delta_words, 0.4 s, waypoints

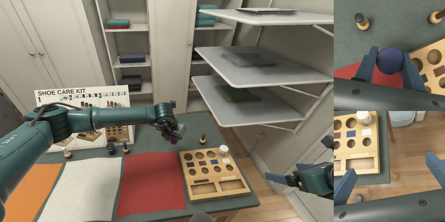R 369 423 237, -15 79 60, 97 0 25, 110. L 33 479 437, 21 90 38, 88 -1 -47, 37. Base. Head 12 38. Camera 1438, 0 62 79, 100 0 0

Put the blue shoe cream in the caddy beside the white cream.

R right 0 L right 150 down 6 near 28 cw 15 close 6 B500500500
